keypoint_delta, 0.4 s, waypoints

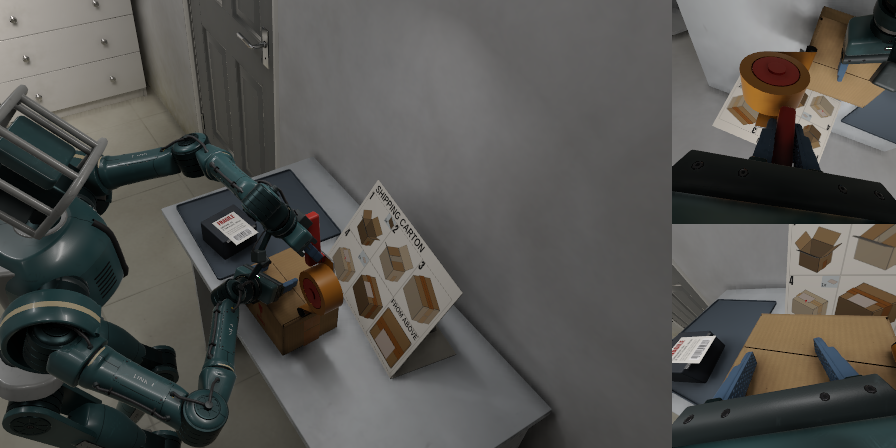R -82 1188 1033, 49 47 73, 83 0 -55, 80. L 1 992 931, 50 85 19, -56 15 81, 22. Base. Camera 1327, 4 70 72, 100 -5 0

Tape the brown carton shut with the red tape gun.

R500503501500504498500504497 L484505523517495476492500511 B500500500
